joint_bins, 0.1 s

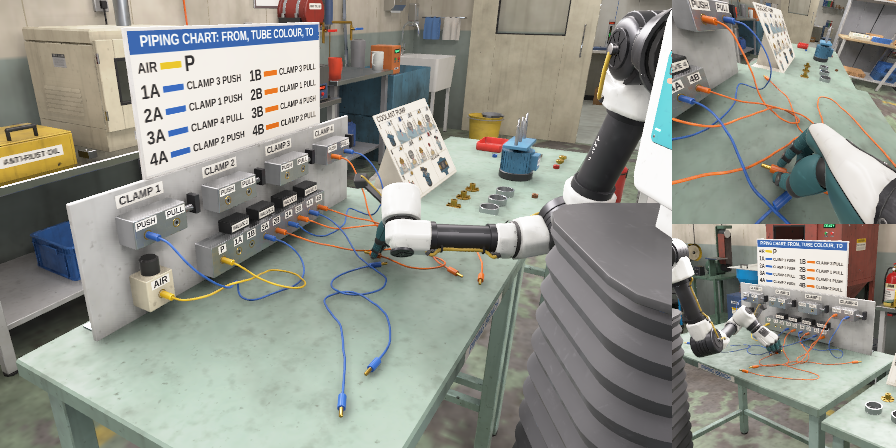R joints 0 17 94 -28 -94 132, 370 -471 24, 39 -26 -88, -56 -83 -1, 0, tips 14 35 125, 16 56 126, 7 44 66, -10 41 59, -21 40 53. Torso joints 389. Base. Camera 454 589 528, 1 -92 -38, -100 -1 1

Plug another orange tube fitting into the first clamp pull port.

128 128 129 128 127 127 1 128 128 128 128 128 128 128 128 128 128 128 128 128 128 128 128 128 128 128
